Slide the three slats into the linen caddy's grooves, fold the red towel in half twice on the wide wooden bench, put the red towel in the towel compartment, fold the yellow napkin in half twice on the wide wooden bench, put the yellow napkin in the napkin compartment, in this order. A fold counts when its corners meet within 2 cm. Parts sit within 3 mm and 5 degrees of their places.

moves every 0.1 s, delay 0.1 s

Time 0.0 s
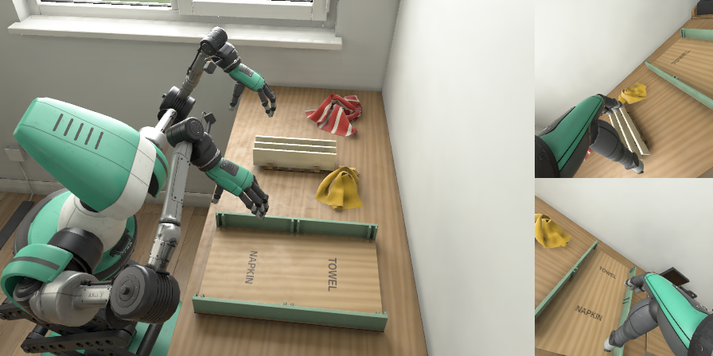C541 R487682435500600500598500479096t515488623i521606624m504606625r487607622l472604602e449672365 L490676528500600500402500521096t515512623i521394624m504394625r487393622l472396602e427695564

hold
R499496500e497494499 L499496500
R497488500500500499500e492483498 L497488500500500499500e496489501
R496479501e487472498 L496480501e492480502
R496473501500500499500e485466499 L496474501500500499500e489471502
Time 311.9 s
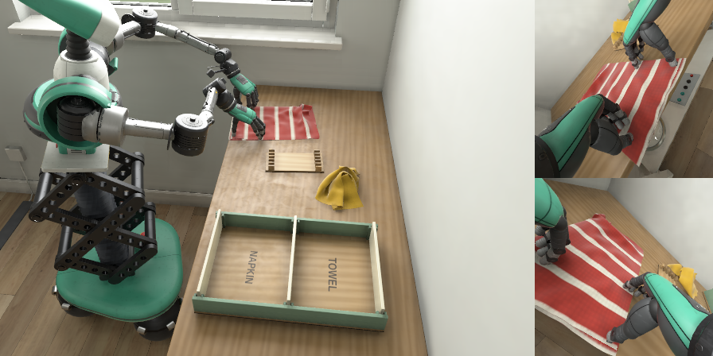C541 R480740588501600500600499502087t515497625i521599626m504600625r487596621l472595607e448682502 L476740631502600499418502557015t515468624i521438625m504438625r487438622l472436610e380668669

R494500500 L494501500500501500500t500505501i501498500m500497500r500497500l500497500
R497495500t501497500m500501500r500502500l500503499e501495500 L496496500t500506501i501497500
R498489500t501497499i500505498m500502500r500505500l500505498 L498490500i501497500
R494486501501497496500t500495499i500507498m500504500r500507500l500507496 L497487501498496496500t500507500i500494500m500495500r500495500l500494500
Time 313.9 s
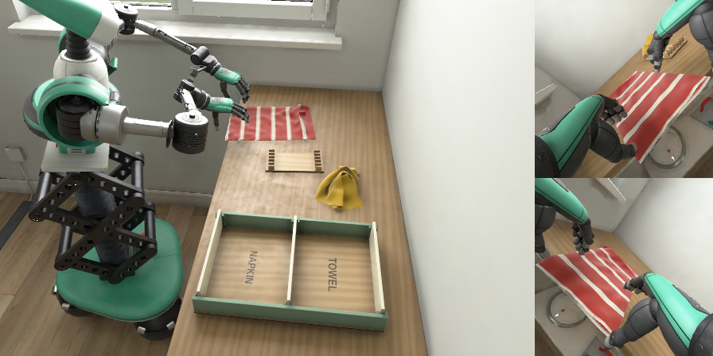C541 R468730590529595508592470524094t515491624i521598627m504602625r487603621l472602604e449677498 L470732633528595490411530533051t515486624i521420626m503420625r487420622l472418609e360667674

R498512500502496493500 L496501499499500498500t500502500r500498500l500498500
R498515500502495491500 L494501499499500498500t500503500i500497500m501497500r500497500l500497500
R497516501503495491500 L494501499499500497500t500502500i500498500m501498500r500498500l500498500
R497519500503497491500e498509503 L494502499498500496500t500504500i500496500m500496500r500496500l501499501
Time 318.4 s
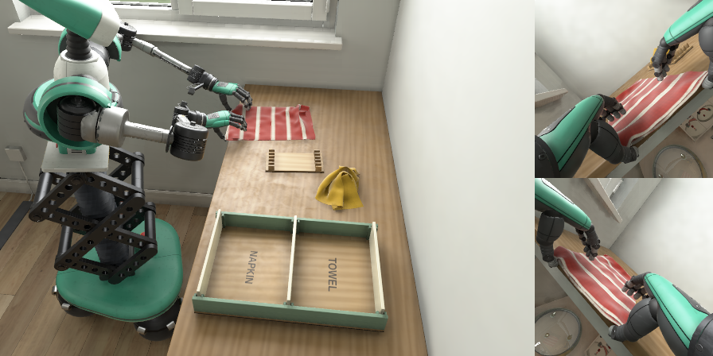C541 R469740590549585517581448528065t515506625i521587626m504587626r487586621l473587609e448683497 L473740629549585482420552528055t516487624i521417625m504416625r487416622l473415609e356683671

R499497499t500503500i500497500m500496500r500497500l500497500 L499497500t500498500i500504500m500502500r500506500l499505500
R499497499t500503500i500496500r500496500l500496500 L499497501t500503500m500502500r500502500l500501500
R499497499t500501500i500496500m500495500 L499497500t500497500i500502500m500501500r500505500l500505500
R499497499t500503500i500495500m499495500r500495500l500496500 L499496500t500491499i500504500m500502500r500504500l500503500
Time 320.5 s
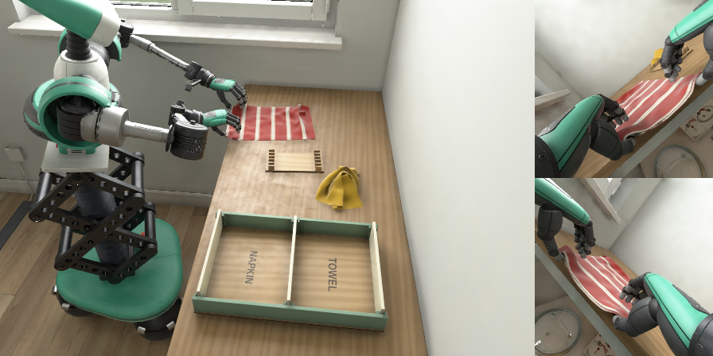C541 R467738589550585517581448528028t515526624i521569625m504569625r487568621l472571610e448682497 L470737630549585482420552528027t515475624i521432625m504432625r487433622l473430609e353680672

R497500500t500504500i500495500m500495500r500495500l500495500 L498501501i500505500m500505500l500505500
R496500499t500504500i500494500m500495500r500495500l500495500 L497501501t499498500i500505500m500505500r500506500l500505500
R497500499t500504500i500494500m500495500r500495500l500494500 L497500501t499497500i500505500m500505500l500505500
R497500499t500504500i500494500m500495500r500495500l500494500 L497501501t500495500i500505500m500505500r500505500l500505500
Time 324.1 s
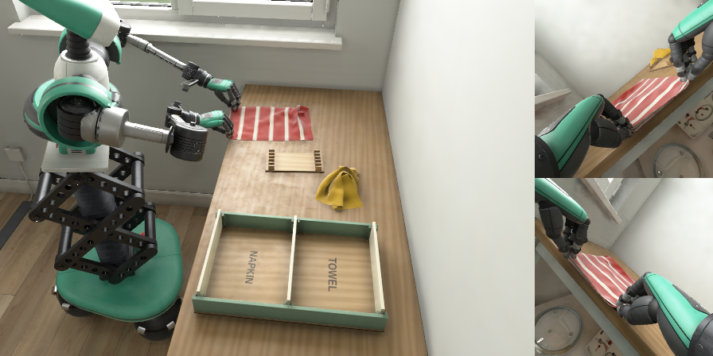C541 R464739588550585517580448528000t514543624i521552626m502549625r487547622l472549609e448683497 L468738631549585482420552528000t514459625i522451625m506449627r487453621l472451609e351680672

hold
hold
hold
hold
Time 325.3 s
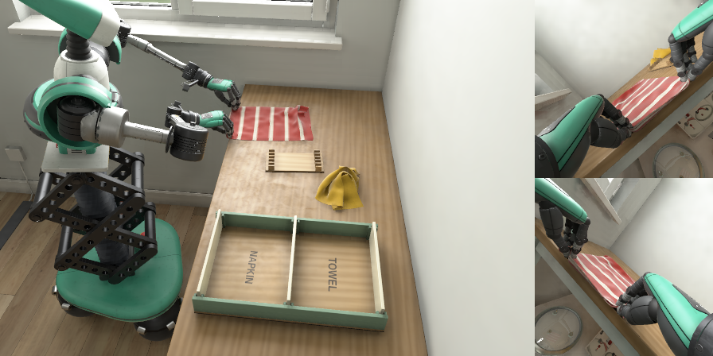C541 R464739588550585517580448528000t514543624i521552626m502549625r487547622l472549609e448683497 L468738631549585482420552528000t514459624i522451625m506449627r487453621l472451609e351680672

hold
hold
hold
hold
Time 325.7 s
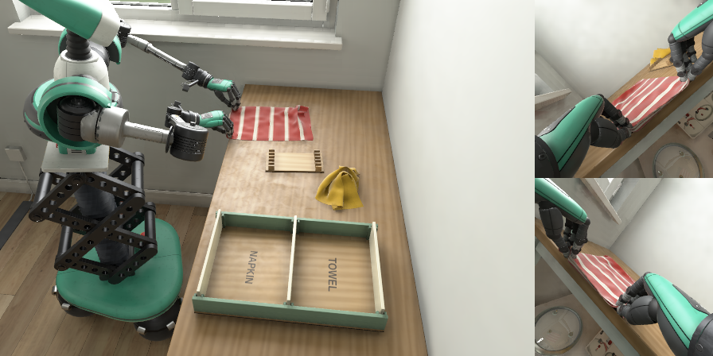C541 R464739588550585517580448528000t514543624i521552626m502549625r487547622l472549609e448683497 L468738631549585482420552528000t514459624i522451625m506448627r487453621l472451609e351680672

hold
hold
R500498500 L500497499
R500495500 L500494500
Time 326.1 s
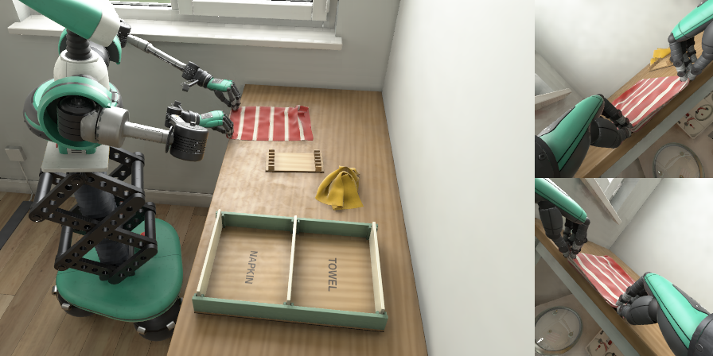C541 R464739588550585517581448528000t514543624i521552626m502549625r487547622l472549609e448683497 L468738631549585482420552528000t514459624i522451625m506448627r487453621l472451609e351679672

R499490499500500501500 L500491499500501501500
R498486499499500502500 L500487499501501502500
R498482500499501502500 L500484499501501502500
R498479500499501502500 L499482500501501502500
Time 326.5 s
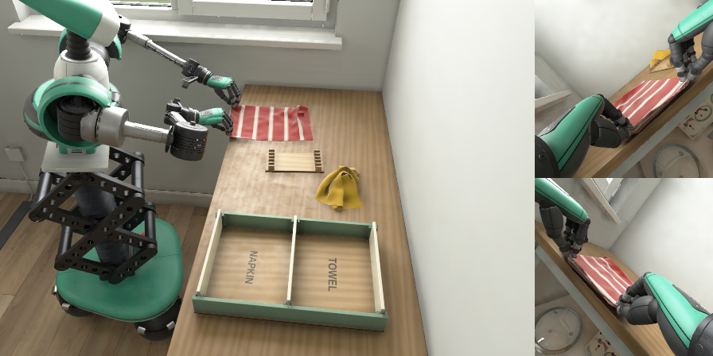C541 R464734588548586516581449528000t514543624i521552626m502549625r487547622l472549609e448681496 L468734631548586483419551530000t514459624i522451625m506448627r487453621l472451609e352673673

R498479500499500502500e503488499 L499481501501501502500
R497480500500500502500 L499481501501500502500
R497480500500500502500 L499481501501500502500
R497479500499501502500 L499482500501501502500
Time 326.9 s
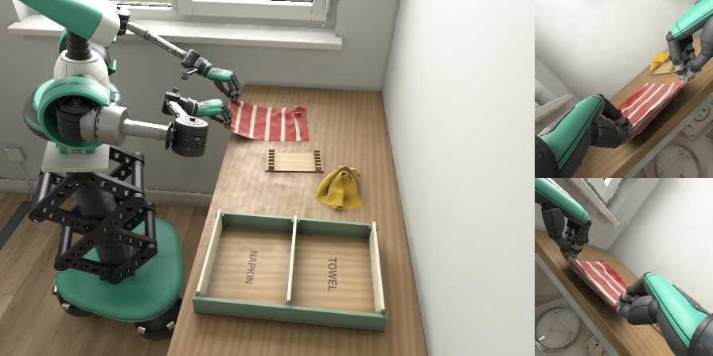C541 R462725588545588516583452528000t514543624i521552626m502549625r487547622l472549609e450677495 L467725631545588483418548531000t514459624i522451625m506448627r487453621l472451609e351666674

R498479499 L499479500
R499479499499500502500e502488499 L498479500500501502500
R499479500 L499479500501501502500
R498480500499500502500 L499479499501501502500
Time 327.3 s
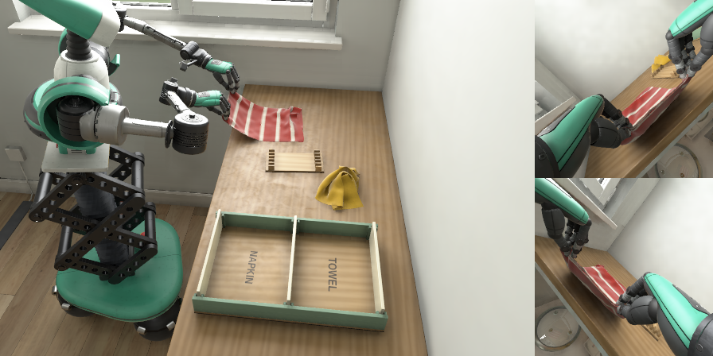C541 R462716588543589515584454528000t515543624i522552626m502549625r487547622l472549609e450673495 L467717631542589483417546532000t514459624i522451625m506448627r487453621l472451609e349664674

R499480500 L499479499
R499480501499500501500 L499478499501500502500
R498480501499500502500e501489501 L500478500
R498481500 L499479500501501502500
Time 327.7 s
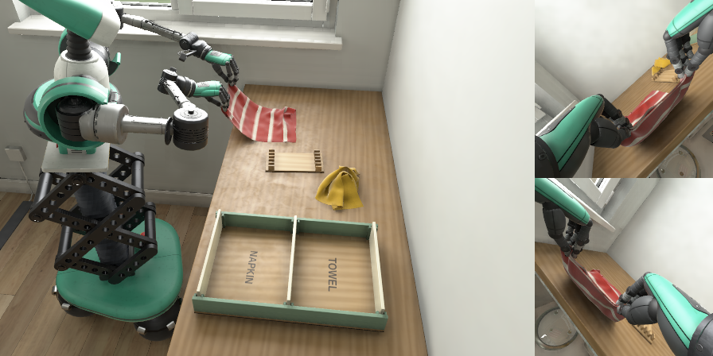C541 R461707589541590513586457528000t515543624i522552626m502549625r487547622l472549609e451669495 L466708631540590484416543533000t514459624i522451625m506448627r487453621l472451609e348663674

R499482500500501501500 L499481500
R499484500500501501500 L499485500
R500488500500500501500 L500489500500500501500
R500493500 L500493500
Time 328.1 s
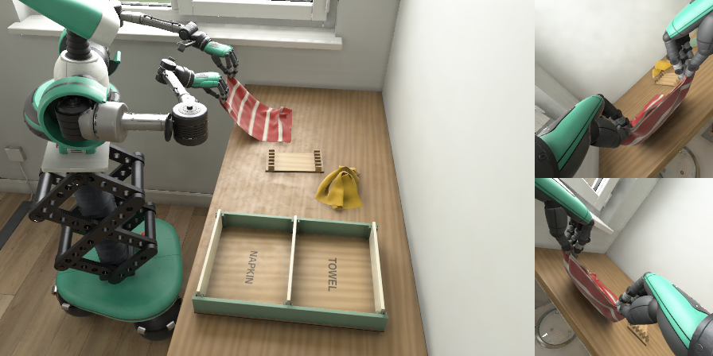C541 R461700589539591513587458528000t515543624i522552626m502549625r487547622l472549609e451666495 L466701631538591484415541534000t514459624i522451625m506448627r487453621l472451609e347662674

hold
L500499500
R500499500
hold
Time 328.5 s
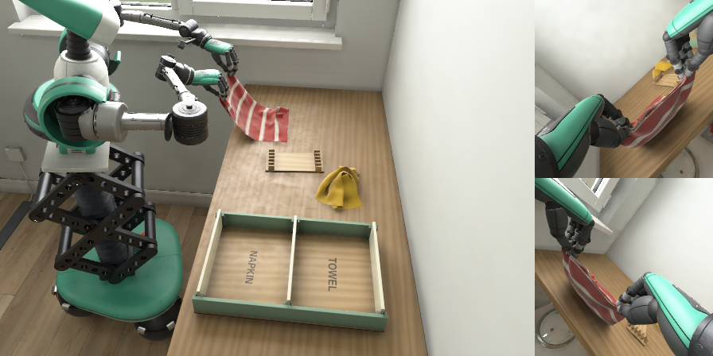C541 R461700589539591513587459528000t515543624i522552626m502549625r487547622l472549609e451666495 L466700631538591484415541534000t513459624i522451625m506448627r487453621l472451609e347662674

hold
hold
hold
R499500499
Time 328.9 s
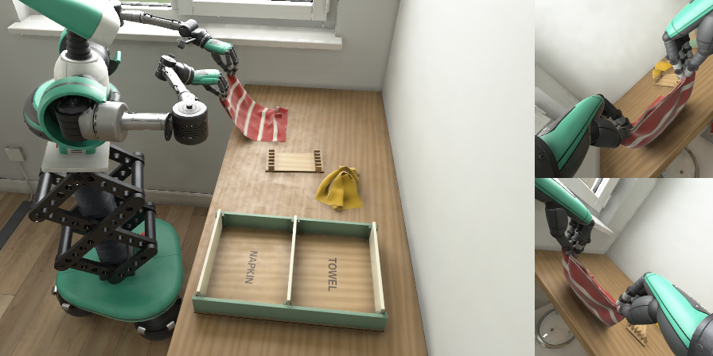C541 R461700589539591513587458528000t515543624i522552626m502549625r487547622l472549609e451666495 L466700631538591484415541534000t513458624i522451625m506447627r487453621l472451609e348662674

hold
hold
R498499500 L499499500
R496497500 L496497501
R492494501 L492494501
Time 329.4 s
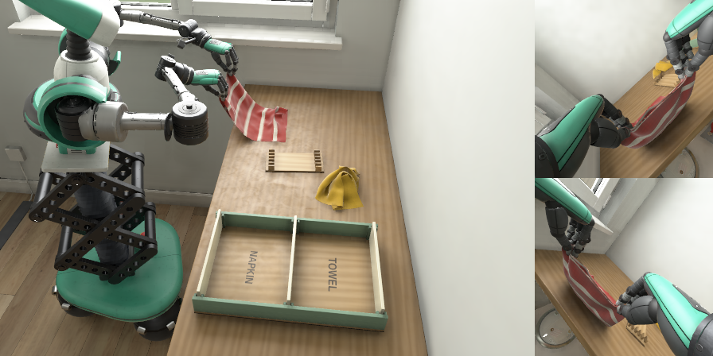C541 R460700589539591513587459528000t515543624i522552626m502549625r487547622l472549609e451666496 L465700631538591484415541534000t513458624i522451625m506447627r487453621l472451609e347662674

R489492502 L489493501
R490492502499500501500 L491492502
R495494501499500502500e500494504 L495493501501501501500
R506499500499500502500 L505498501501501502500
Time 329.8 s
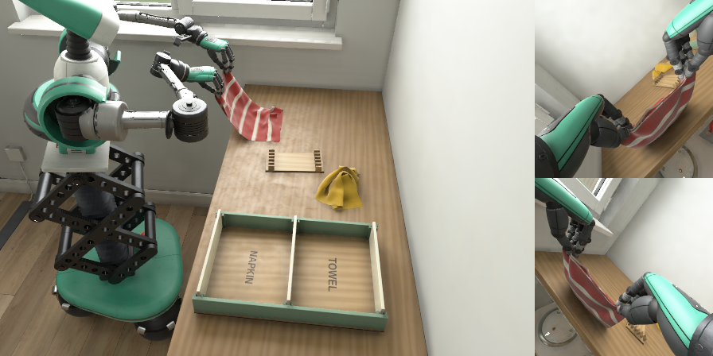C541 R456697590539591513587459528000t515543624i522552626m502549625r487547622l472549609e451665498 L462697632538591485415541534000t513458624i522451625m506447627r487453621l472451609e343662674

R515504498499500502500 L515503499501501503500
R519506497499500503500 L519506498501501503500
R519506498500500503500t506539476 L519506498501500503500
R519506498500500503500 L519506498502500502500
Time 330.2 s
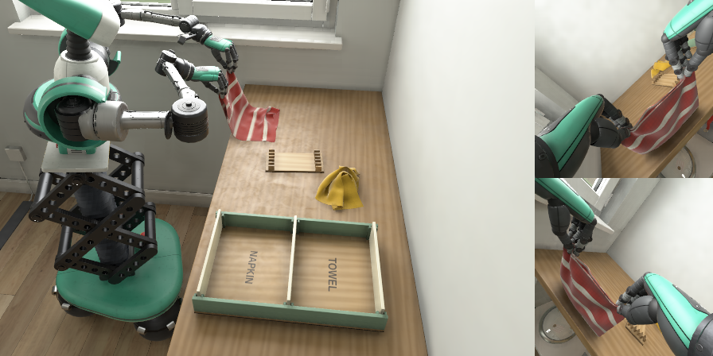C541 R463699589535593511589463528000t515543624i522552626m502549625r487547622l472549609e451666495 L469699631533593485414536536000t513458624i522451625m506447627r487453621l472451609e352661674

R519507497499500503500 L519507498502501502500e523492499
R519508497499500503500 L519508499501501502500
R519509497499500502500 L518508499501500502500
R518511498499499502500 L517510498502500503500
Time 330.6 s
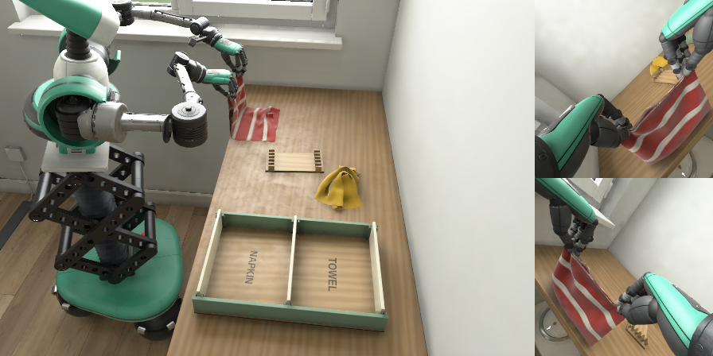C541 R470701588531594510590467529000t515544624i522552626m502549625r487547622l472549609e451667492 L476702631530594487413533537000t513458624i522451625m506447627r487453621l472451609e362658673

R517511498499499503500 L517510498
R517511497499500503500e500501495 L517510499501500502500
R517510497499500503500 L516510499501500502500
R517510497i496473486 L516511498502500503500
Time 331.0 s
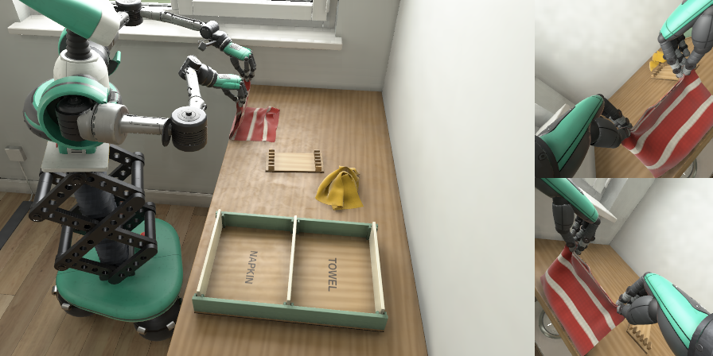C541 R478707588527596509591472530000t515544624i522552626m502549625r487547622l472549609e451668490 L484707630526596488412528538000t513458624i522451625m506447627r487453621l472451609e371658672

R516512497499499503500 L516512498502501503500
R516513498499499503500 L516512498502501502500
R516513498499500503500m503489494 L516512499501500502500
R515513498499500503500 L516513499501500502500e519499492
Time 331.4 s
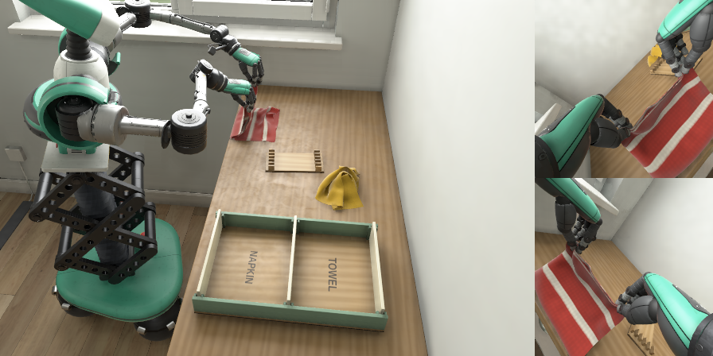C541 R485712587522597508592476531000t515544624i523553626m503550625r487547622l472549609e450670489 L491713629521597490411524539000t513458624i522451625m506447627r487453621l472451609e380659669

R515513498499500503500 L515514498502500502500
R515515498499500503500e500503500 L514515499502500502500
R513515499500499502500 L513515499501501503500
R511516499500499502500 L511515499501501503500
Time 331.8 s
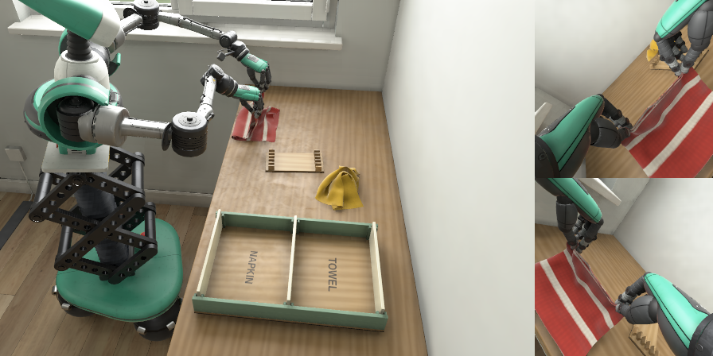C541 R491717586519598506593480532000t518544624i524553626m508551626r487547622l472549609e450672490 L496718629518598492410520540000t513458624i522451625m506447627r487453621l472451609e388660665

R511516499499500502500 L511514499502500502500
R510514499499500502500 L510514499502500501500
R508512498499500502500 L508513500501500501500
R506509498 L505508501
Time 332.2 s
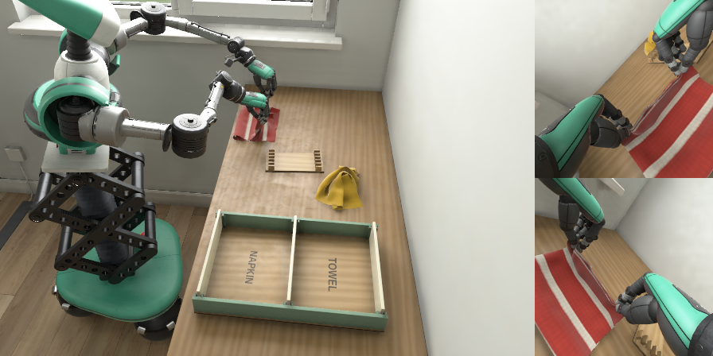C541 R496725586515599505593484532000t518544624i524553626m508551626r487547622l472549609e450675491 L501726628514599493410516541000t513458624i522451625m506447627r487453621l472451609e394663662

R504506499 L503504501501500501500
R502502499500500500500
R500500499 L500500500
hold
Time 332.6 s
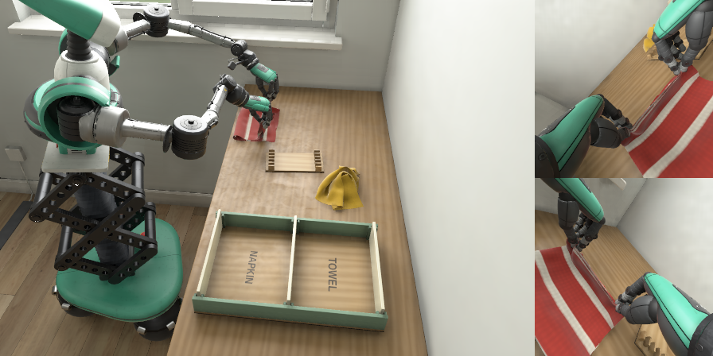C541 R497726586515599505593485532000t518544624i524553626m508551626r487547622l472549609e450675491 L502727628513599494410515541000t513458624i522451625m506447627r487453621l472451609e395663661

hold
R498498499 L498498501
R497497500 L496497501500501499500
R494494500500500499500 L493493500
R490491501500500498500 L490490500499500498500
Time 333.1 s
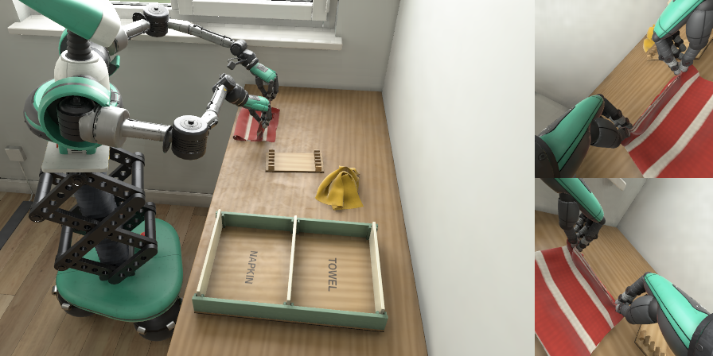C541 R495725586515599505593484532000t518544624i524553626m508551626r487547622l472549609e450675491 L501726628514599494410515542000t513458624i522451625m506447627r487453621l472451609e393663662

R488487501501500498500e500493497 L488487501
R487486501501500498500 L487486501499500498500
R487485501500500498500 L486485501499500498500
R486487501500499498500 L485487502499500498500
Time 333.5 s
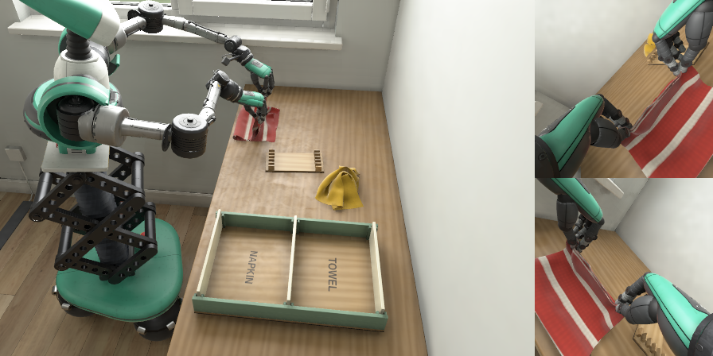C541 R490719586518598506593481532000t518544624i524553626m508551626r487547622l472549609e450673490 L495720629517598492411519541000t513458624i522451625m506447627r487453621l472451609e387660666

R486486502501499498500 L486486502499500498500
R486487502501500498500 L486486502499500498500
R486487502500500498500 L486485502499500498500
R486487501500500498500 L486486502499501499500
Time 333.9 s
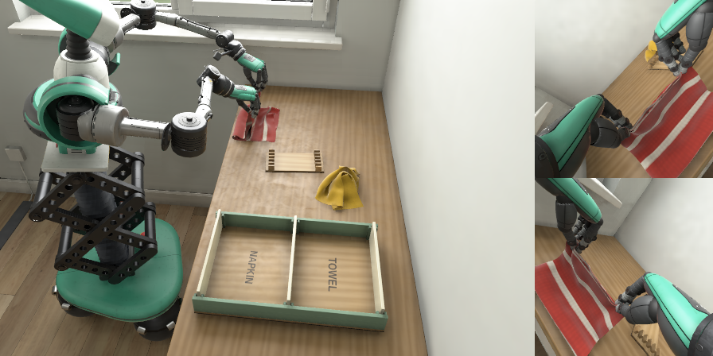C541 R485715587521597508592477532000t518544624i524553626m508551626r487547622l472549609e450671489 L490715630521597491411522540000t513458624i522451625m506447627r487453621l472451609e379659669

R488489501 L488490502499501499500
R492494501t503538476 L492494501
R500503500e501497500 L501502500500500501500
R509510499500500502500 L509510500e512498496
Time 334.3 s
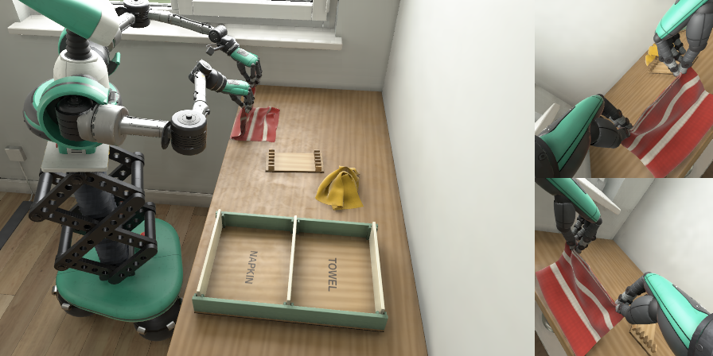C541 R481711588523597508592476532000t518544624i523553626m508551626r487547622l472549609e450670490 L486711630522597490412524541000t513458624i522451625m506447627r487453621l472451609e376659670

R514514498499500503500 L513514499501500502500
R514514498 L514513498501500502500
R512513498499500502500 L513514498501500503500
R511513498499500502500 L512514498502500502500
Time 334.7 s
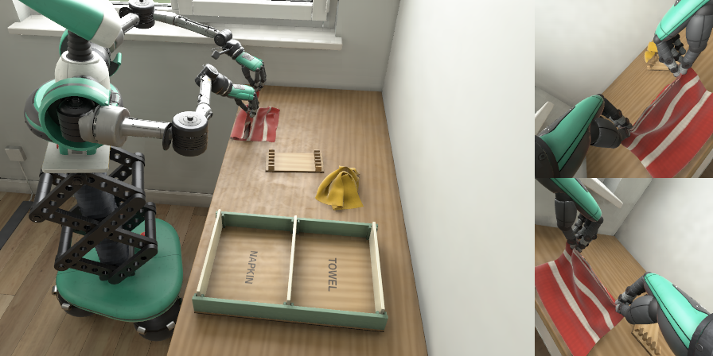C541 R487718587519598507593480532000t518544624i524553626m508551626r487547622l472549609e451672490 L492718629518598491411520541000t513458624i522451625m506447627r487453621l472451609e383659667

R511514498499500502500 L511514498502500502500
R511514498499500502500 L511515498501500502500
R510513498500500502500 L510514498501500502500
R509512499500499502500e498501501 L508511499
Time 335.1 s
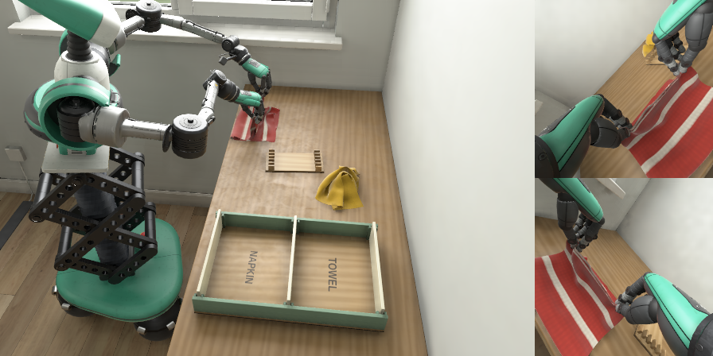C541 R491723586516599505593483532000t518544624i524553626m508551626r487547622l472549609e450675490 L496724629515599493410517541000t513458624i522451625m506447627r487453621l472451609e390661664

R506508499 L505507499501500501500
R503504499 L503504500
hold
hold
